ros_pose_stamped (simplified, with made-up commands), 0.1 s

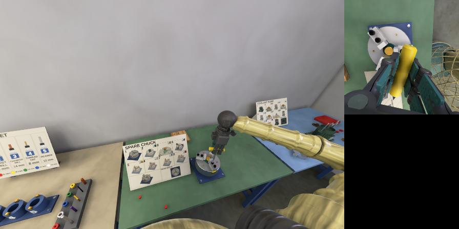R 441 -463 263, 0 1 -100, -87 50 1, 20. Base. Camera 131 -37 834, 76 -33 -57, -40 -92 0
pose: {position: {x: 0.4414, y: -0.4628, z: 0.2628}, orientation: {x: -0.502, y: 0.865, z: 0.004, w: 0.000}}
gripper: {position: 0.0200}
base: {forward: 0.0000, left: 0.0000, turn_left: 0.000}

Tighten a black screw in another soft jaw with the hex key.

pose: {position: {x: 0.4401, y: -0.4618, z: 0.2653}, orientation: {x: -0.645, y: 0.764, z: 0.005, w: 0.000}}
gripper: {position: 0.0000}
base: {forward: -0.0001, left: 0.0000, turn_left: 0.000}
